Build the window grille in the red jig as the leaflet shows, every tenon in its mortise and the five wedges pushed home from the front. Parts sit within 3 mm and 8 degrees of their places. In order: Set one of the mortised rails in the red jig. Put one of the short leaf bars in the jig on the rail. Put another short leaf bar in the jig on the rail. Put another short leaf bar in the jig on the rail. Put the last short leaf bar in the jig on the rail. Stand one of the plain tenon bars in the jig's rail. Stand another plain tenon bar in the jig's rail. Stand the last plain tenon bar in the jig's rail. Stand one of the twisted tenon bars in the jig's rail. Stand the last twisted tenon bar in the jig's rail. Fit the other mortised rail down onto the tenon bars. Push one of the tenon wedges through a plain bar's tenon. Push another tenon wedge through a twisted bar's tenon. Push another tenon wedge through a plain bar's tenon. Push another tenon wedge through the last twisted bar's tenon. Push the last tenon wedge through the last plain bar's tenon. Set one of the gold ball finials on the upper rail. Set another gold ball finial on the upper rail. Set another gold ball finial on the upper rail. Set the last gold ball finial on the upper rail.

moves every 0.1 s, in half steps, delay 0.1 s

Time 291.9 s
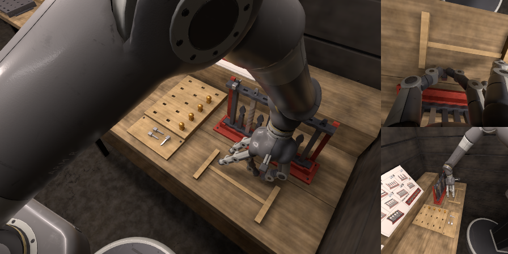C552 R543659329491599489416498554004t500485676i530614666m500512678r470606670e497518296

R499508498t500502499i500501499m500496498
R499504498t500501500i500501500m500499500
Rt500499500i500499500m500501500
Rt500498500i500501500m500502500
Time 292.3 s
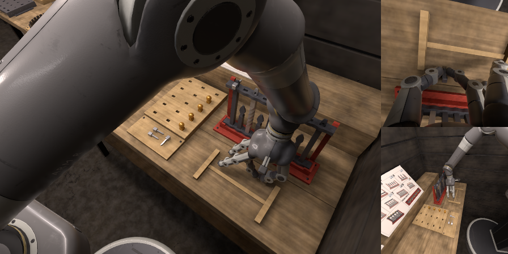C552 R543661329491599489416498554005t500485676i530613667m500513678r470606670e498519297

Rt500496500m500503500
Rt500495500i500499501m500505500r500501499
Rt500491500i500506496m500509500r500509494
Ri500508493r500513491
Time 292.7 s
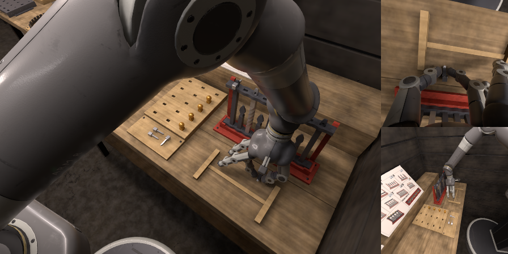C552 R543661329491599489416498554012t500481676i530613666m500517678r470607670e498519296

Ri500510492r500514490
Ri500507494r500510493
Rr500507495
Ri500501499
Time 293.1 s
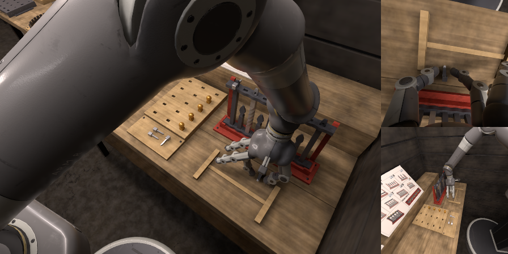C552 R543661329491599489416498554025t500475676i530624658m500523678r470622659e498519296

Ri500502498r500501499
Rr500501499
R500496500r500502498
R499484498i500503497
R497472500
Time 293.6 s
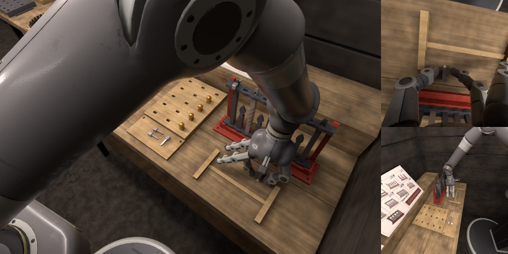C552 R543661329491599489416498554025t500474676i530622659m500523678r470623659e498519296

R498470501
R500474500i500504496
R502482499
R499490498
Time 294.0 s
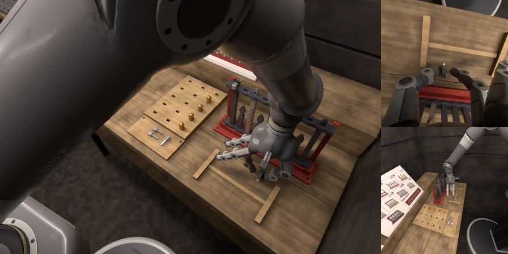C552 R543655329491599489416498554025t500474676i530622659m500523678r470623659e496515295

hold
R500498500
hold
hold
R495490509502500499500t500496500m500504500
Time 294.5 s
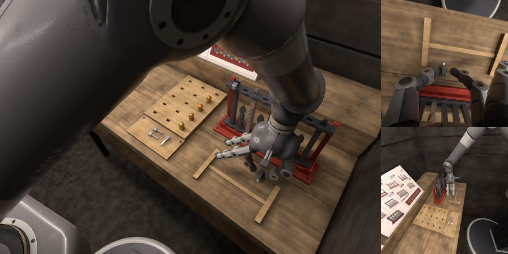C552 R542653329491599489416498554025t500474676i530622659m500523678r470623659e495514295

R486482521505500496500t500487500m500513500
R469486542510502493500t500479500m500521500
R454498558514504489500t500474500m500526500
R455506557513504487500t500472499m500528499
